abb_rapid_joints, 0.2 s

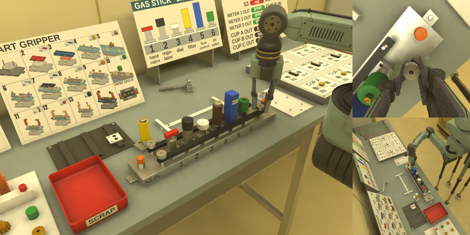R joints 90 99 -73 124 107 -98 -94, 565 -168 77, 0 0 -100, -75 -66 0, 22. Torso joints 614. Base. Camera 96 460 526, 69 -47 -55, -58 -81 -4
MoveAbsJ [89.9,99.1,-73.3,124.0,107.1,-98.2,-94.4], vmax, fine, tool0;
g_MoveTo 22.0;
Set_torso [614.3];
Set_base [0.0,0.0,0.0];

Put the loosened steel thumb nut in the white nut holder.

MoveAbsJ [89.8,98.8,-73.3,124.0,106.9,-98.6,-123.7], vmax, fine, tool0;
g_MoveTo 12.7;
Set_base [-0.1,-0.1,0.0];
